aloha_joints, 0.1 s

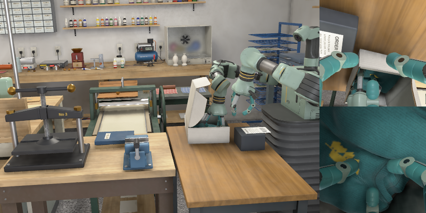R joints 99 16 -98 101 -120 100 58, 485 -20 23, 11 -1 -99, -99 8 -11, 42, tips 0 -29 146, 25 14 146, -25 14 146. L joints 117 52 -90 114 -102 107 76, 438 207 192, 14 -21 -97, 71 71 -6, 40, tips 0 28 146, 25 -15 146, -24 -14 147. Torso joints 267. Base. Camera 859 1611 622, -6 -96 -27, -100 7 -3
[2.043, 0.909, -1.564, 1.988, -1.775, 1.866, 1.323, 0.28, 0.000, 0.028, 0.146, 0.025, -0.015, 0.146, -0.024, -0.014, 0.147, 1.728, 0.282, -1.706, 1.763, -2.092, 1.749, 1.017, 0.29, 0.000, -0.029, 0.146, 0.025, 0.014, 0.146, -0.025, 0.014, 0.146, 0.267, 0.000, 0.000, 0.000]

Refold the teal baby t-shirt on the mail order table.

[2.043, 0.909, -1.564, 1.988, -1.775, 1.866, 1.322, 0.28, 0.000, 0.028, 0.146, 0.024, -0.014, 0.146, -0.024, -0.014, 0.147, 1.717, 0.288, -1.703, 1.760, -2.090, 1.739, 1.013, 0.29, 0.000, -0.029, 0.146, 0.026, 0.014, 0.146, -0.025, 0.014, 0.146, 0.267, 0.000, 0.000, 0.000]
